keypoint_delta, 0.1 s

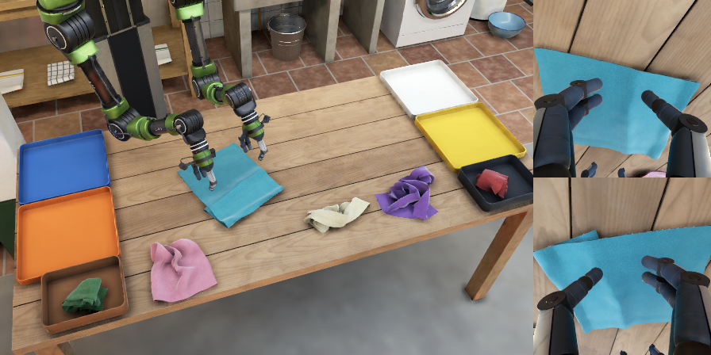R -217 1306 1162, 0 100 0, -58 0 82, 50, tips 0 -34 146, 12 33 146, -12 33 146. L -52 1301 1300, 1 100 -1, 69 -1 -72, 50, tips 0 34 146, 12 -33 147, -12 -33 147. Base. Camera 1393, 0 74 67, 100 0 0

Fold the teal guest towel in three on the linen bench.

R499502501502500496496500503t500500500i500500500m500500500 L499502500497501503503501496t500500500i500500500m500500500 B500500500
